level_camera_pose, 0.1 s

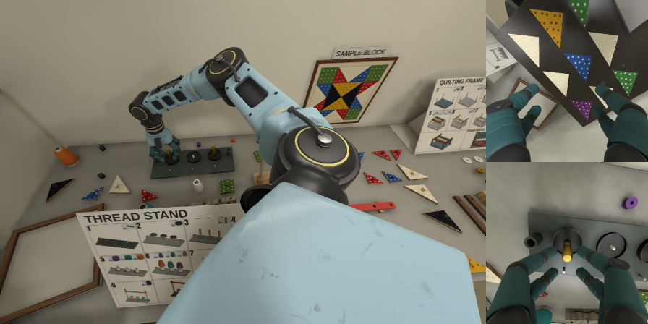R -288 563 473, 0 100 0, 97 0 24, 27, tips 18 -22 131, 19 22 131, -19 22 131, -19 -22 131. L -481 319 -189, 0 100 0, -55 0 -83, 80, tips 18 48 131, 19 -48 131, -19 -49 131, -19 48 131. Base. Head -64 52. Camera 632, 0 79 61, 100 0 0
R428641368500600500597500524027t500500500i500500500m500500500r500500500 L380580203500600500445500417080t500500500i500500500m500500500r500500500 B500500500 E500500

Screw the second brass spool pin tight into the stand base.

R430641369500600500579500561027 L380580203500600500445500417081
